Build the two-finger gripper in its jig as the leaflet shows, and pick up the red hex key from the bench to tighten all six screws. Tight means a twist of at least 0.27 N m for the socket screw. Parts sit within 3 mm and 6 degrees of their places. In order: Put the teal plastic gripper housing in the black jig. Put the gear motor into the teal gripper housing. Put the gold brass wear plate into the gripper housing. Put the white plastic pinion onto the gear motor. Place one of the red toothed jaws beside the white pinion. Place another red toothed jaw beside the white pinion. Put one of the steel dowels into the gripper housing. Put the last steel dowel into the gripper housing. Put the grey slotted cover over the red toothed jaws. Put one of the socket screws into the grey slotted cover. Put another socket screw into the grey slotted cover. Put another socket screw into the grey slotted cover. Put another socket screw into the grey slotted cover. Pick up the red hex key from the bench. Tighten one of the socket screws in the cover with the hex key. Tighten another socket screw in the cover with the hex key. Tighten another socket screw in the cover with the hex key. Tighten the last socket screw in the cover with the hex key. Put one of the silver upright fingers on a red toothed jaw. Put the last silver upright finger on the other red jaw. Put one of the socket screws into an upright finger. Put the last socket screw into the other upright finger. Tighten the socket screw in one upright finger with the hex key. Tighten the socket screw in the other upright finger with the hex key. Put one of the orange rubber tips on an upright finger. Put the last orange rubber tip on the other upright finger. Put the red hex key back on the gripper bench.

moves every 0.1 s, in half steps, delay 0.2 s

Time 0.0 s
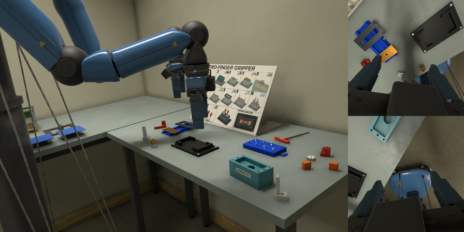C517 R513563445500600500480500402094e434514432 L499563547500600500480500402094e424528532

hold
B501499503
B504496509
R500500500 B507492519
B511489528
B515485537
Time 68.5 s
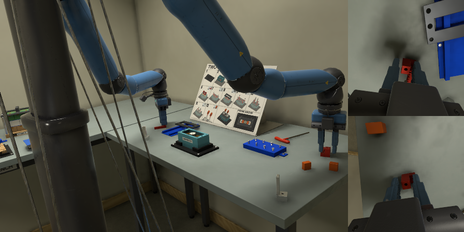C517 R615606472500600500415500553020e543532440 L475607594500600500521500402027e436539525

hold
hold
hold
hold
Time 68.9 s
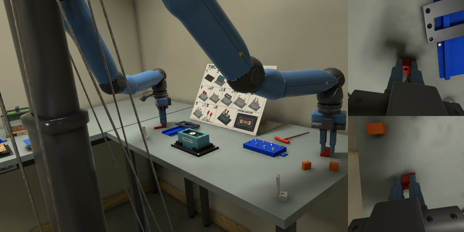C517 R615606472500600500415500553015e543532440 L475607595500600500520500402016e436539525

hold
R500494500 L499488498
R498486501 L500474497
R497476500 L501458494
R497468500 L501448492500498500500
R496460501 L504448486500492500500
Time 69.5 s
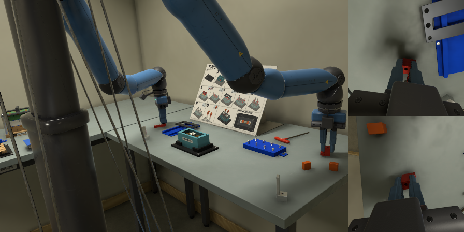C517 R614605472500600500415500553015e542532440 L476603594500600500520500402015e436540525

R494456502 L508456478500484500500
R488460502 L511470473500474500500
R482466500500496500500 L513484466500468500500
R473476502500490500500 L515492462500466500500
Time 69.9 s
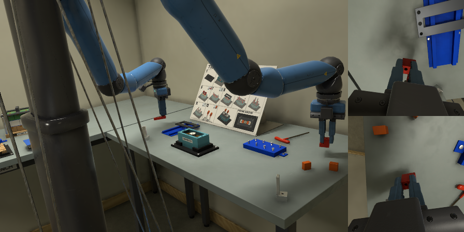C517 R613596473501600500415500553015e540534439 L477592590500600501529500404015e435541521

R464484504500484500500 L515494462500466500500
R458490506500480500500 L515498462497464500500
R453496506498480501500 L515498462499464498500
R453496506500482503500 L516498460500466500500
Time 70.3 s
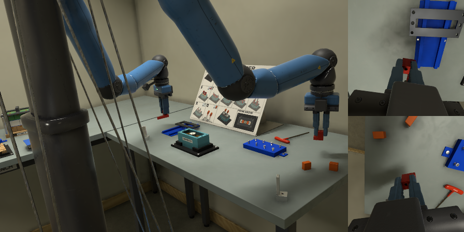C517 R608591473501600500411501546015e536536438 L480591583500600501550501414015e435543517

R455496506501482502500 L516496463500466500500
R454496504500480500500 L515496462500466500500
R453496506500480500500 L515496459499464498500
R453496506500482500500 L516496460499464498500
